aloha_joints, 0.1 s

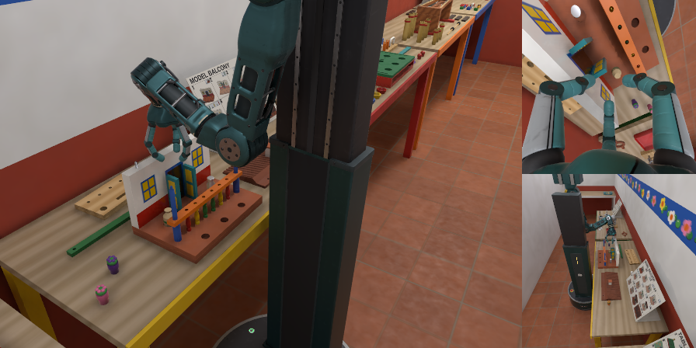R joints 84 7 112 -36 -100 -130, 55 -342 224, -1 6 -100, 84 54 3, 48, tips 0 -32 152, 28 16 152, -28 16 152. Torso joints 820. Base. Camera 698 449 774, -67 -52 -53, -61 79 0
[1.459, 0.116, 1.963, -0.622, -1.741, -2.269, 0.32, 0.000, -0.032, 0.152, 0.028, 0.016, 0.152, -0.028, 0.016, 0.152, 0.820, 0.000, 0.000, 0.000]

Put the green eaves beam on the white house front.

[1.402, 0.203, 1.911, -0.647, -1.797, -2.240, 0.34, 0.000, -0.033, 0.153, 0.029, 0.017, 0.153, -0.029, 0.017, 0.153, 0.820, 0.000, 0.000, 0.000]
